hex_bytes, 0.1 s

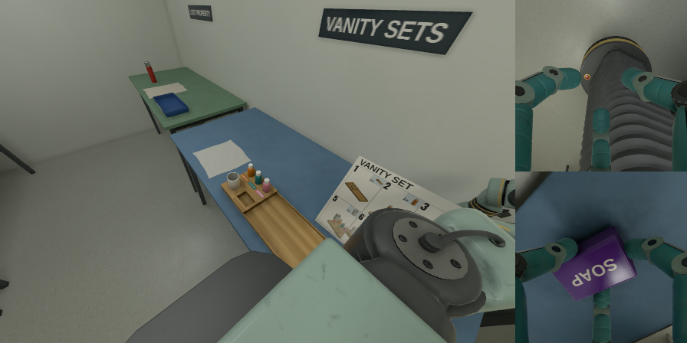R 713 608 307, 13 99 6, -53 12 -84, 50, tips 0 -33 146, 28 16 146, -29 18 146. L -448 360 6, 0 100 -1, -7 0 100, 43, tips 0 30 147, 25 -15 147, -26 -15 147. Base. Camera 639, 0 70 71, 100 0 0

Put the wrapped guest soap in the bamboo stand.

8037FB7ED800800800C3D800800800800800800800800800800800800800800800B12800800800800800800800800800800800800
